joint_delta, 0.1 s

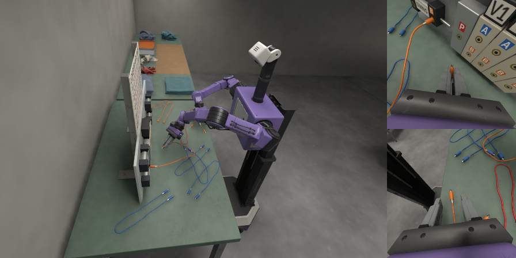R joints 137 107 24 133 91 83 -103, 294 -210 52, -17 72 -67, 97 22 0, 45. L joints 115 -4 49 88 -75 -92 -24, 576 38 87, 60 44 -67, 60 -80 0, 10. Torso joints 742. Base. Camera 590 925 954, -15 -76 -64, -99 13 8

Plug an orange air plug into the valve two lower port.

R501499498499500498500500 L526589533617321619354490
